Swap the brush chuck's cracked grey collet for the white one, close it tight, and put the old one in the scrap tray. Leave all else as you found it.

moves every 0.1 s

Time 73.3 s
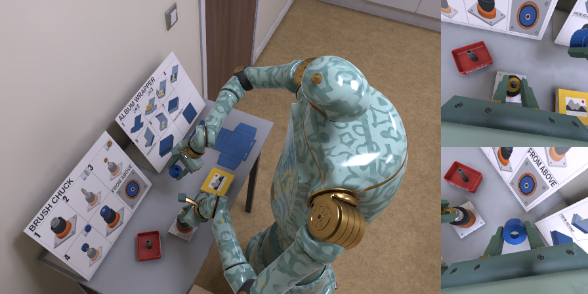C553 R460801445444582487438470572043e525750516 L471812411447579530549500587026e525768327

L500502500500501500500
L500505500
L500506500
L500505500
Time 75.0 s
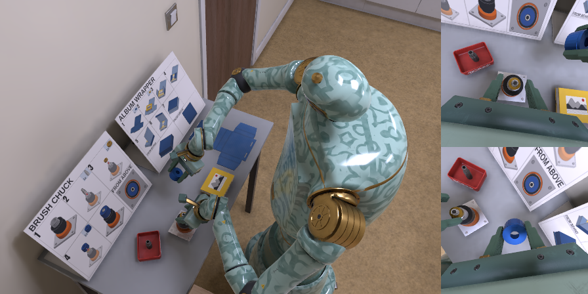C553 R461801440450586488434472570043e522749512 L471811409446578531551501586048e526767324

R511498468507493487500 L511491463502501503500
R511497466507493486500 L513494458502501503503
R511498466506493486500 L514498457502501503500
R510500466505493486500 L513500457502501503504
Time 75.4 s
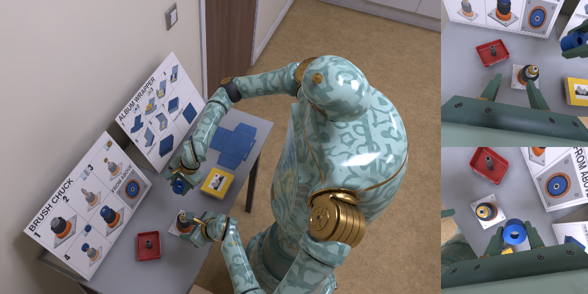C553 R466801426470595493422480560043e512747497 L476808391443575534552500586053e534761306

R509504466505493486500 L513502460501500503500
R509507467505492485500 L511504465501500503503
R507510472504493486500 L507504474501501503500
R506512478503494488500 L505503484501501502500
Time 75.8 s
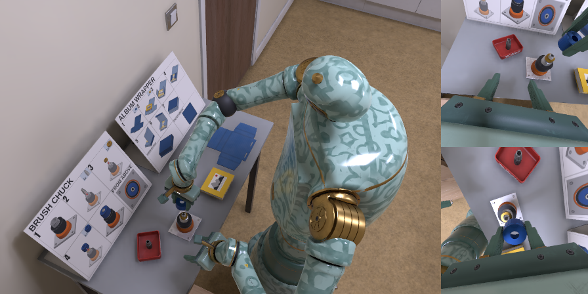C553 R469804412492600499413494549043e506745478 L481810376440572536552501585060e543753293

R504512488501496492500 L503502493501500501500
R502510496500497496500
R501506499
hold
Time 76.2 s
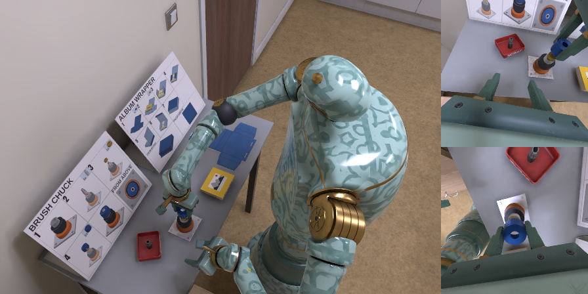C553 R470809409500600500411500545043e507746472 L482810374440571537552500585060e545752291

hold
hold
R500506500
R500512500
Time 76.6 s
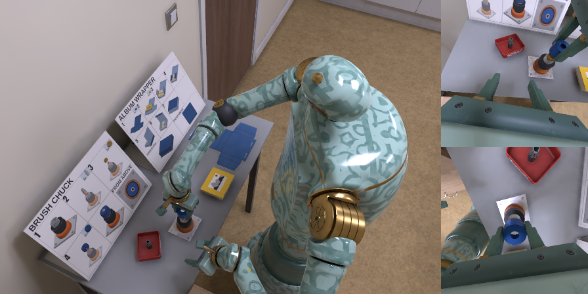C553 R470811409500600500411500545043e507747471 L482810374440571537552500585060e545752291

R500513499
R500511499501500500500
R500507499504500498500
R500503498508500496500
